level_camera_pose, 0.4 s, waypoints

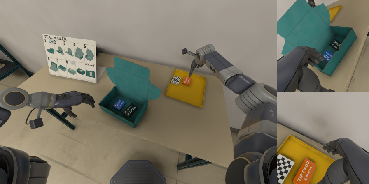R 378 524 602, 0 100 0, 50 0 87, 96, tips 15 -12 123, 21 105 124, 4 105 126, -13 106 122, -28 104 103. L -261 473 258, 10 99 7, -82 12 -56, 76, tips 15 -1 124, 21 -92 125, 4 -93 125, -13 -92 121, -28 -94 107. Base. Head 0 52. Camera 1491, 0 79 61, 100 0 0
R594631400500600500550500587096t500500500i500500500m500500500r500500500l500500500 L435618315510599507418512444076t500500500i500500500m500500500r500500500l500500500 B500500500 E500500

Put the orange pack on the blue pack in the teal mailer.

R595654401500600500550500587095t500501500i500499500l500499500 Ll500501500
